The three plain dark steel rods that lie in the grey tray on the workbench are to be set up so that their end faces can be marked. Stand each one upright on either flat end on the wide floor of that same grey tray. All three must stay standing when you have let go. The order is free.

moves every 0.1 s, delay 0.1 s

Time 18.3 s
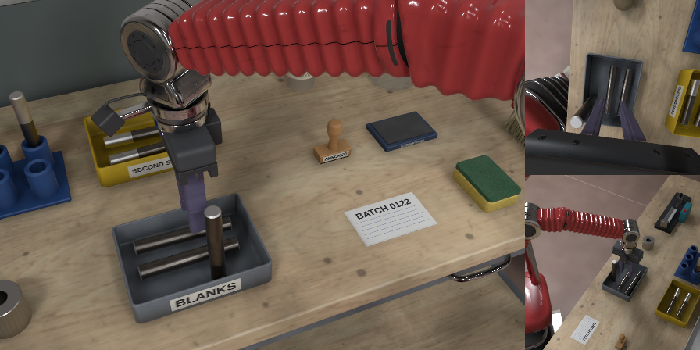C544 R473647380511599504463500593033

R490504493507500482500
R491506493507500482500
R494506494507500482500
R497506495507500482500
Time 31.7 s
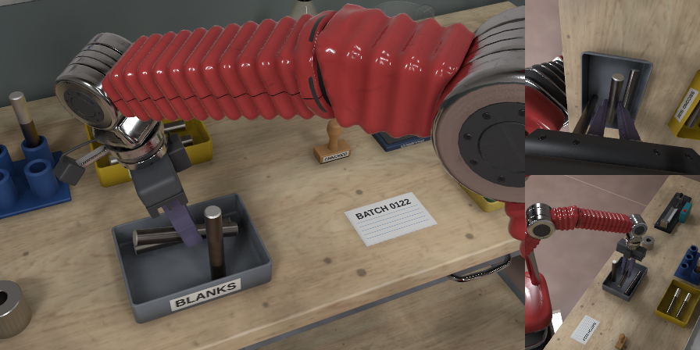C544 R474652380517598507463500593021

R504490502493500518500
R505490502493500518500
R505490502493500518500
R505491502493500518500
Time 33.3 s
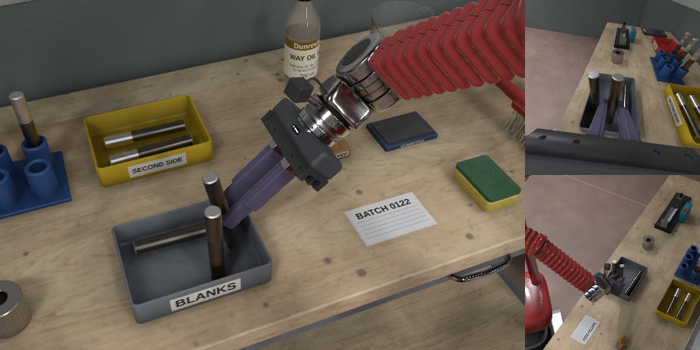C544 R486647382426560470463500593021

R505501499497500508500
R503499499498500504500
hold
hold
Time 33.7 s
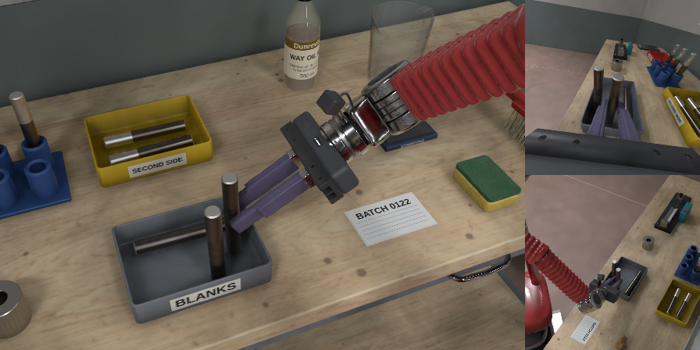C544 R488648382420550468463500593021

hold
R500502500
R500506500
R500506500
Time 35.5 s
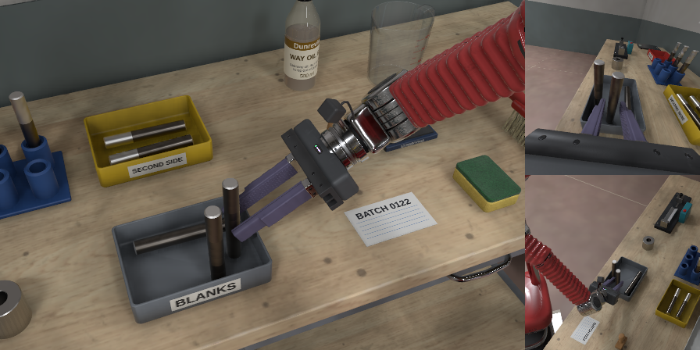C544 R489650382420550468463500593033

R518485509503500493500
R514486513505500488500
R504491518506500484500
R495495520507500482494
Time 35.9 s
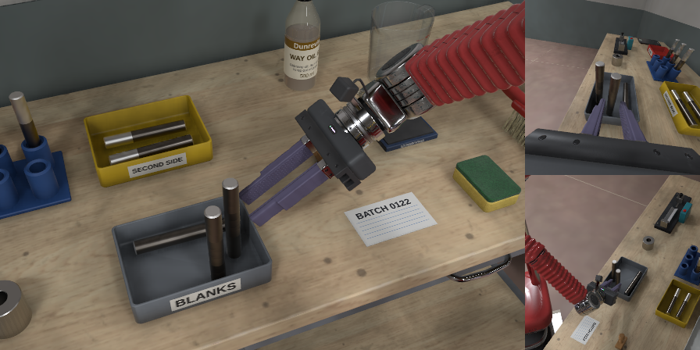C544 R495645388428564471463500593033

R492497521507501481500
R490497518507501481500
R487498513508501481504
R485499507508501482500
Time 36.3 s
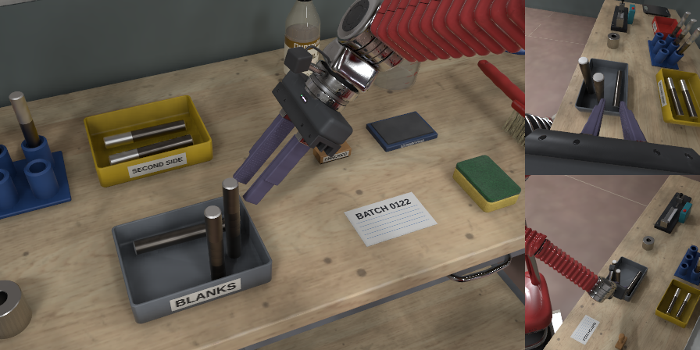C544 R491644395445581478464501593030

R484500503508501482500
R484500500507501482500
R483500497507501482500
R483501495507501482500
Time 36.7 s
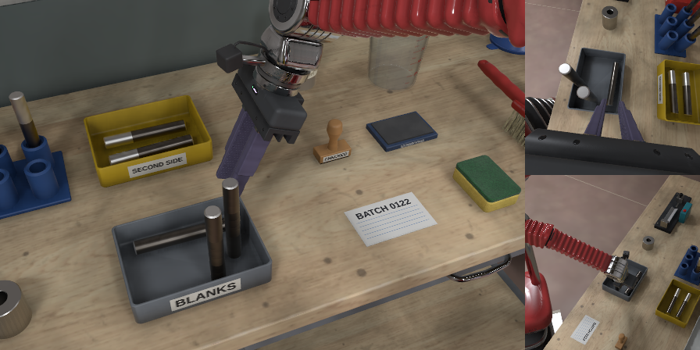C544 R485645396468594488465500594027

R482501494508500481500
R482502493508500481500
R482502492507501482500
R483502492507501482500
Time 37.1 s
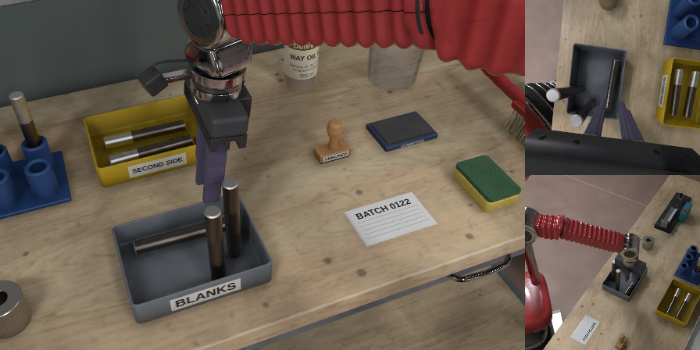C544 R477646393494600499465499594027

R483503492507501482500
R484504492508501482500
R486505491508501482500
R489506491509501482500
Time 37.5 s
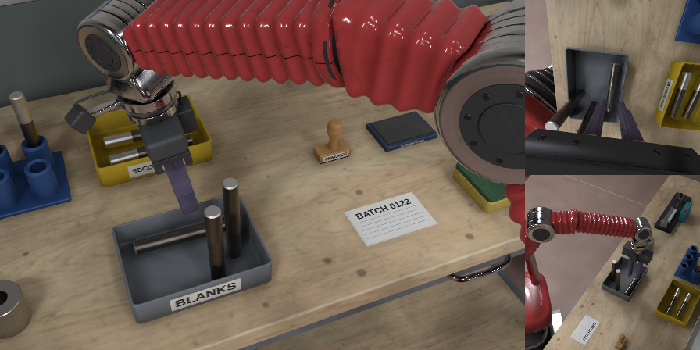C544 R470648390520597510466497594027

R492507493509501483500
R496505495508501485500
R499502498506501489500
R500500500503501493500
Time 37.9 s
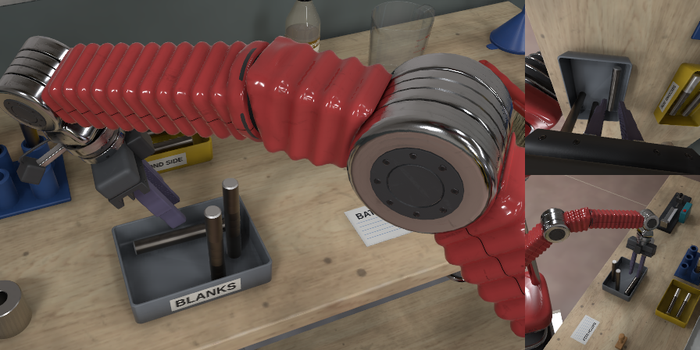C544 R467650387541589521466493594027

hold
hold
hold
hold
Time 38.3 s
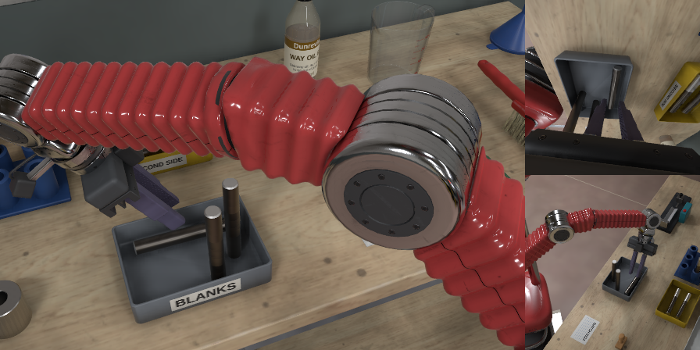C544 R467651387545586522467493594027

R501505501
R503512501
R504516502
R504516502
R504516503
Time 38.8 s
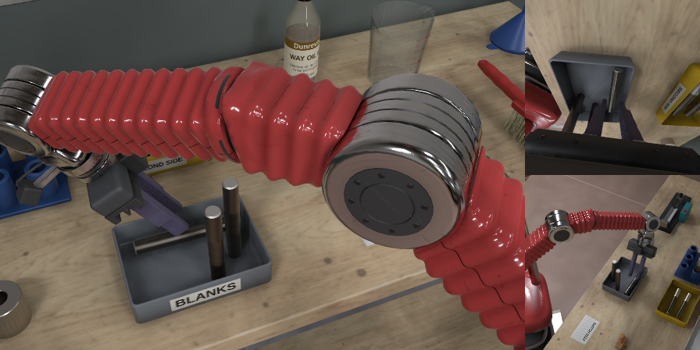C544 R469657388545586522467493594027

R504515503
R503514502
R503512501500499500493
R502508501
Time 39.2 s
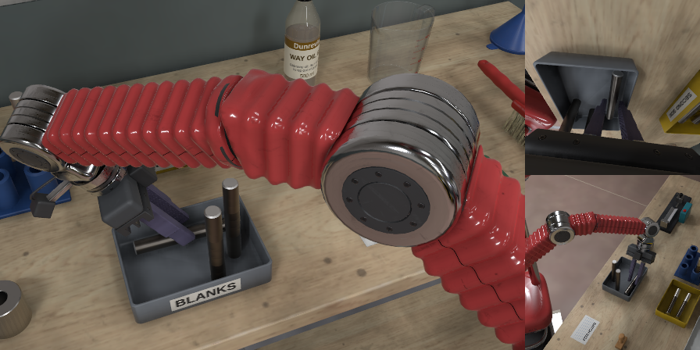C544 R470663389545586522467493594027

R501504501
R500501501
hold
R500499500500500500478
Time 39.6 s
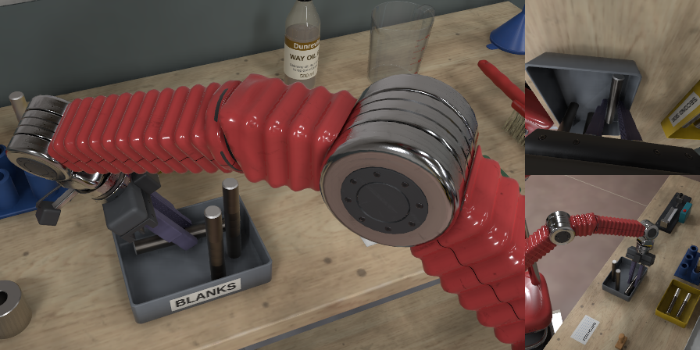C544 R471665389545586522466494594022

hold
R500497500
R500491500
R500482500500500502500
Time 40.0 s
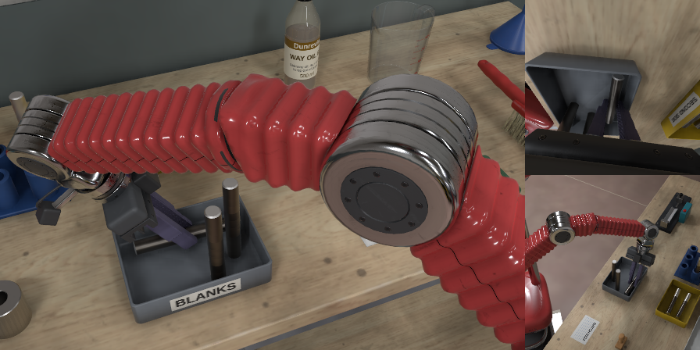C544 R471664389545586522466494594021

R499475499498500507500
R498473499497500511500
R498477499496499512500
R498483499497499510500
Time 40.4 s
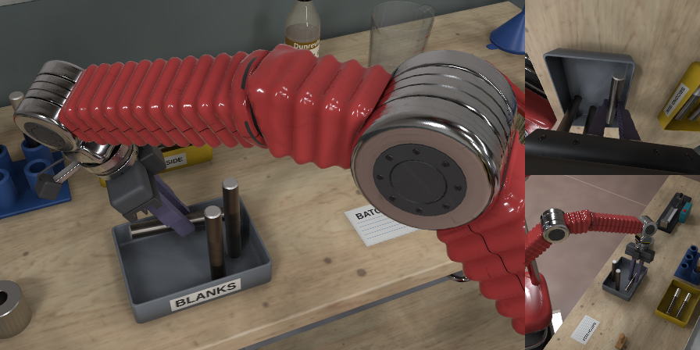C544 R470656389533592519466493594021

R499490499498500505500
hold
hold
R499496500498499504500
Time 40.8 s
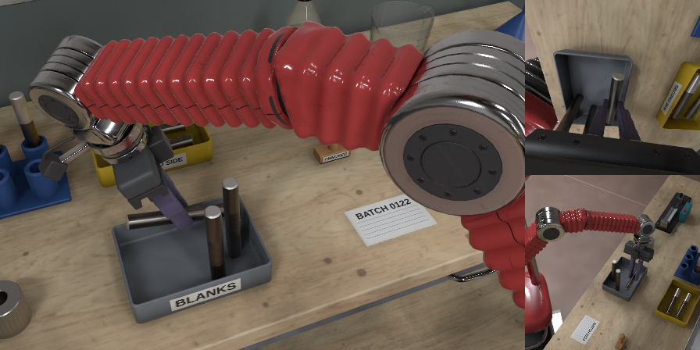C544 R470654389529594517467493594021

R499494499496499509500
R500491499495499514500
R500490499493499517500
R500489500492499518500
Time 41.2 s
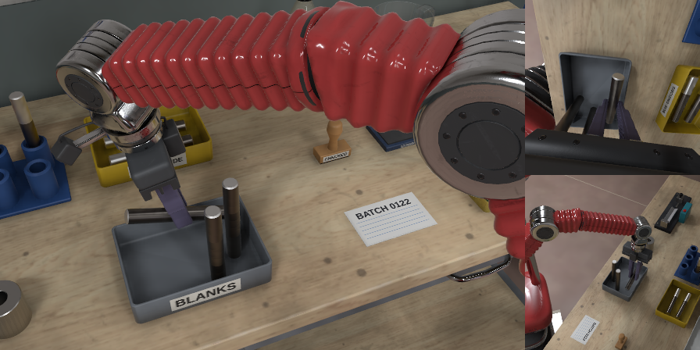C544 R469652389508599509466495594021

R500490500492499517500
R501490500492499517500
R501490501492499518500
R502491501492499518500
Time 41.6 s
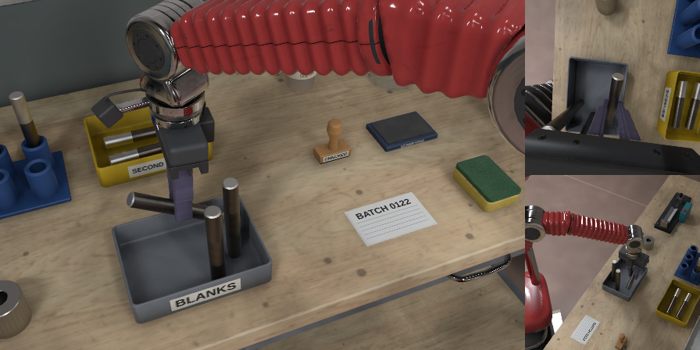C544 R470649389483598497466497594021

R502492501492499517500
R503492502492499517500
R504492502492499518500
R505493502492499518500
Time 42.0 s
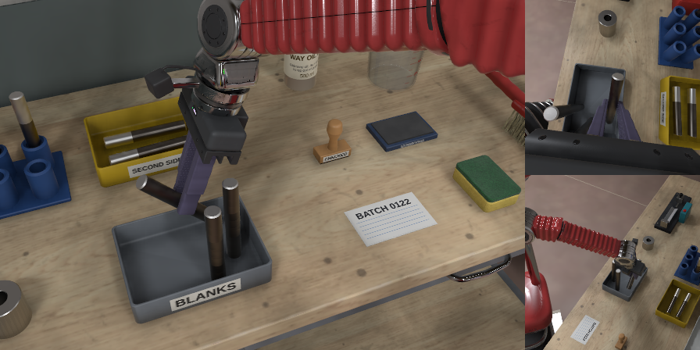C544 R471647389462592487465499594021

R505495502493499518500
R505496502493499518500
R505496501493500518500
R506497502493500518500
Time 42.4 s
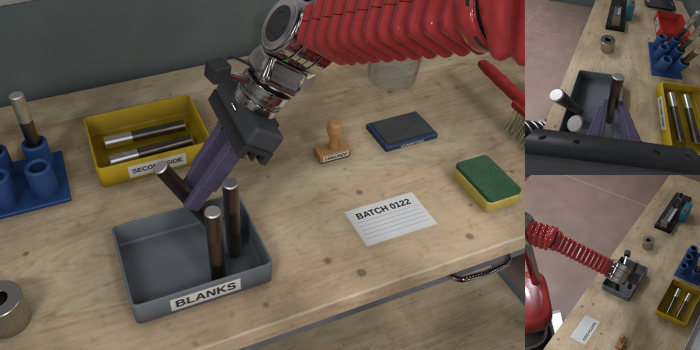C544 R473646390440577477464500593021

R506498502493499518500
R506500503493499517500
R505501502494499516500
R504501501495499513500
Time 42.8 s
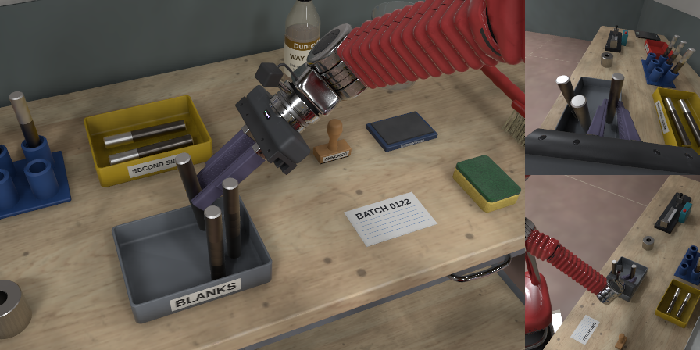C544 R475647391424558470463500593021

R503500501497500509500
R502499500498500504500
hold
hold
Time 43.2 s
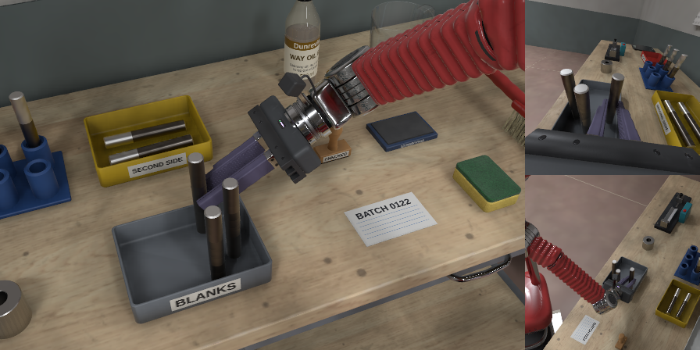C544 R476648391420550468463500593021

R500500500
R500503500
R500505500
R500505500
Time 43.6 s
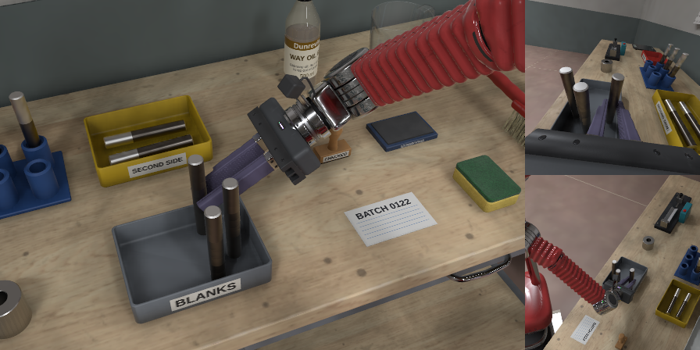C544 R476649391420551468463500593021

R500504500
hold
hold
R500501499500500500514
R500501499500500500512
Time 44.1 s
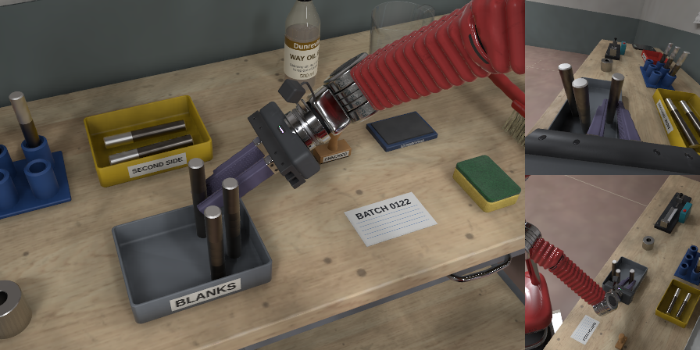C544 R476650391420550468463500593021

hold
hold
hold
R500500500
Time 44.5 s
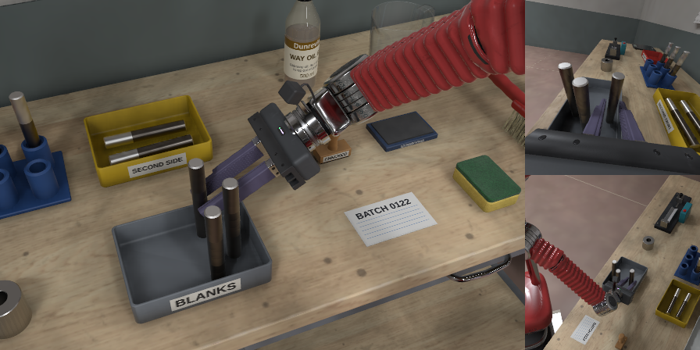C544 R476651391420550468463500593033

R503497501
R509492503
R516486506
R521481508
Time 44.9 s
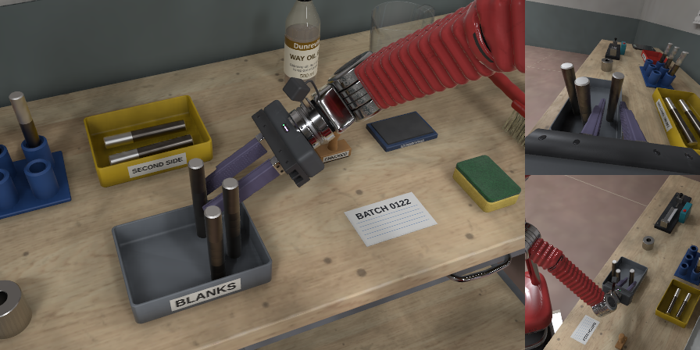C544 R479648393420550468463500593033

R522474508501500498517
R520465507502500496500
R516458506503500492500
R511454504504500489500
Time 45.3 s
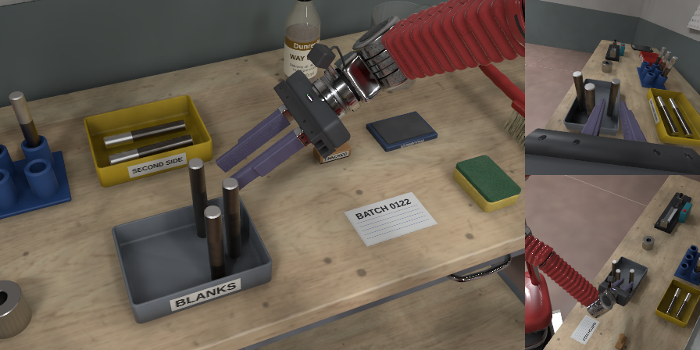C544 R487635396422555470463500593033

R506457502504499488500
R504467501503499490500
R502480501502500494500
R500490500
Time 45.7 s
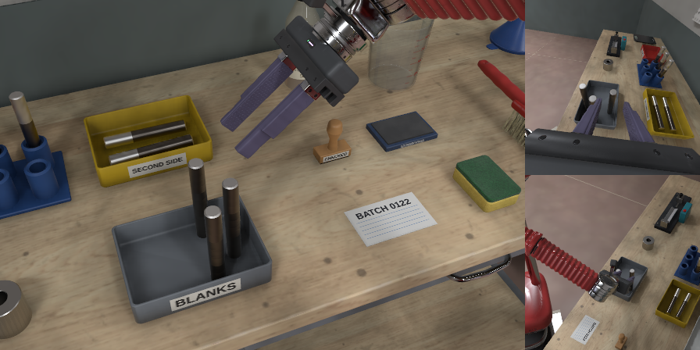C544 R489621397431567473463500593050

hold
hold
hold
hold
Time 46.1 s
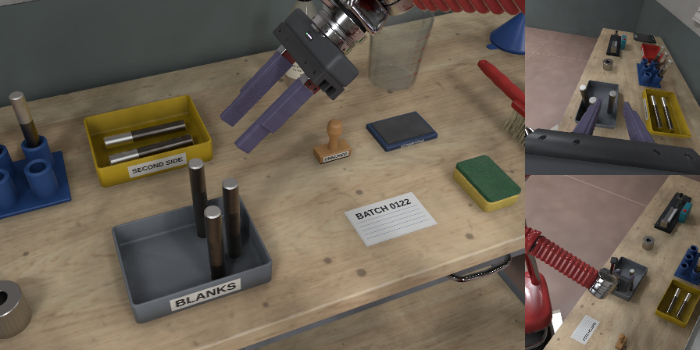C544 R489621397431567473463500593050

hold
hold
hold
hold
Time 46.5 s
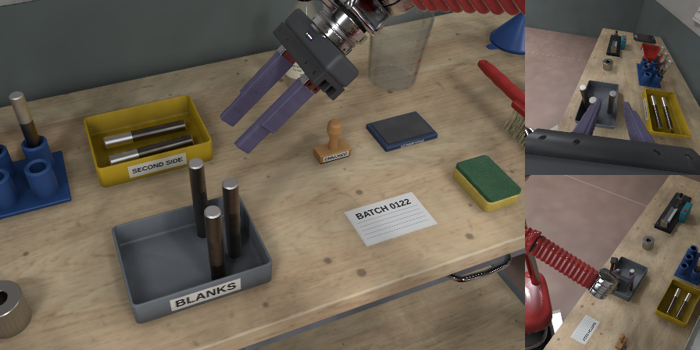C544 R489621397431567473463500593050

done
